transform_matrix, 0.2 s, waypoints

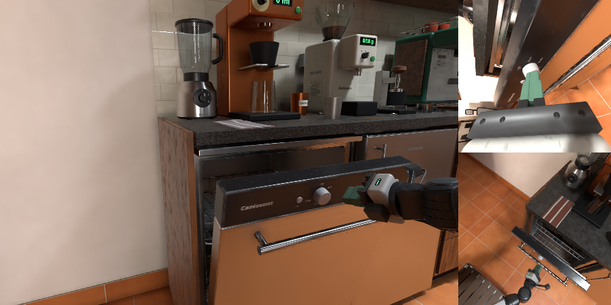R 706 -270 762, 96 12 -25, -12 -62 -77, 0. Camera 290 198 988, 91 -37 -21, -38 -93 -1
matrix: 0.254 -0.124 0.959 0.706 -0.772 -0.624 0.124 -0.270 0.583 -0.772 -0.254 0.762; gripper: 0.000

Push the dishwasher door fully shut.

matrix: 0.240 -0.123 0.963 0.714 -0.778 -0.618 0.115 -0.291 0.581 -0.777 -0.244 0.752
